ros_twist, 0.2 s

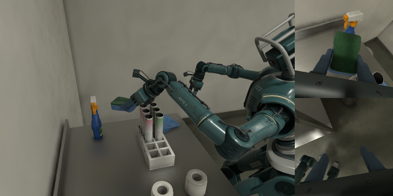R 499 -146 48, 22 16 -96, 58 -82 0, 71. L 578 457 256, 77 8 -63, 9 -100 -1, 50. Camera 131 1067 668, 45 -77 -46, -86 -50 0

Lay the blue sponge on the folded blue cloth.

right_twist: {linear: {x: 0.000, y: 0.000, z: 0.000}, angular: {x: 0.00, y: 0.00, z: 0.00}}
right_gripper: {position: 0.071}
left_twist: {linear: {x: -0.068, y: -0.249, z: 0.003}, angular: {x: -0.02, y: 0.00, z: -0.28}}
left_gripper: {position: 0.048}
